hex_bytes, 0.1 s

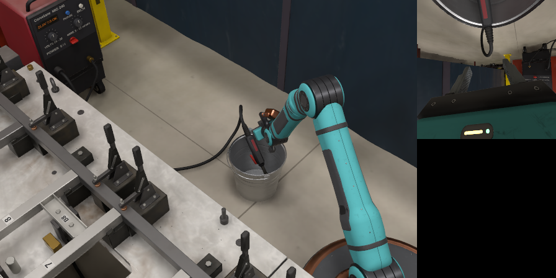R 143 1721 1634, -27 56 78, -88 17 -43, 70. Camera 2146, -4 74 67, 100 5 0

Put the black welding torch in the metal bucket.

8008008008008008005D6
